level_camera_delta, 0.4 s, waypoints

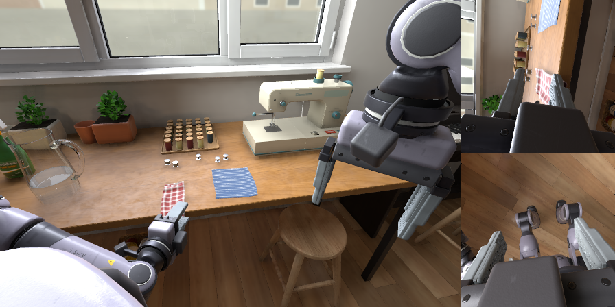R 174 213 209, 0 100 0, 82 0 -57, 94. L -128 430 399, 18 19 97, -3 98 -19, 36. Camera 1228, 0 52 85, 100 0 0

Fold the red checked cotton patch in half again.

R500500500 L449506480498473501500
